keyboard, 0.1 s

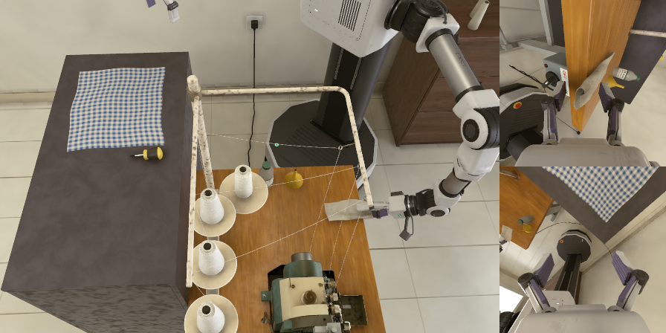R -238 727 936, 7 100 -6, -70 9 71, 96. L 368 1198 562, -86 50 11, -50 -87 -2, 58. Camera 1196, 0 85 52, 100 0 0

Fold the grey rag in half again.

R> d1 L> d3 r4 x24
